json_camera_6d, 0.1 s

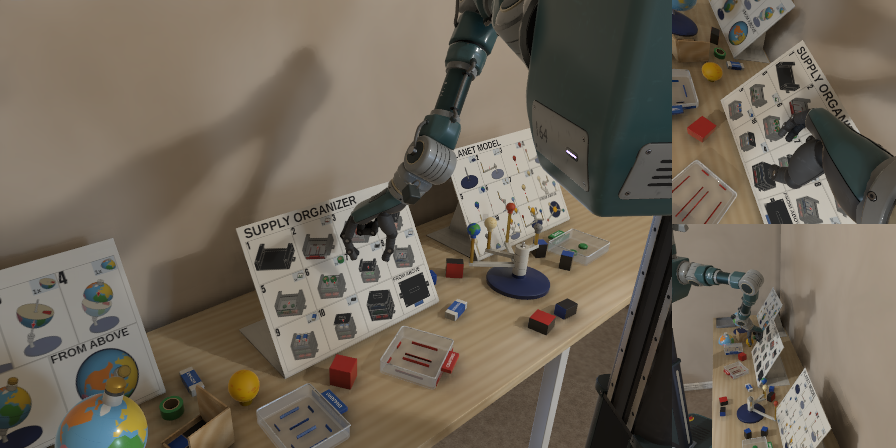R 67 58 1039, 2 90 44, -97 -10 24, 46, tips 15 17 124, 24 78 125, 7 78 125, -10 40 66, -22 39 59. Base. Camera 709, -2 -90 -44
{"arm": {"position": [0.067, 0.058, 1.039], "rotation": [-0.261, 0.426, -0.866, -0.965, -0.095, 0.244], "gripper": 0.046, "thumb": [0.015, 0.017, 0.124], "index": [0.024, 0.078, 0.125], "middle": [0.007, 0.078, 0.125], "ring": [-0.010, 0.040, 0.066], "little": [-0.022, 0.039, 0.059]}, "base": [0.000, 0.000, 0.000]}

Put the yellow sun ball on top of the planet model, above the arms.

{"arm": {"position": [0.041, 0.081, 1.023], "rotation": [-0.213, 0.428, -0.878, -0.977, -0.074, 0.201], "gripper": 0.069, "thumb": [0.015, 0.005, 0.124], "index": [0.024, 0.090, 0.125], "middle": [0.007, 0.089, 0.125], "ring": [-0.010, 0.040, 0.066], "little": [-0.021, 0.039, 0.059]}, "base": [0.000, 0.000, 0.000]}
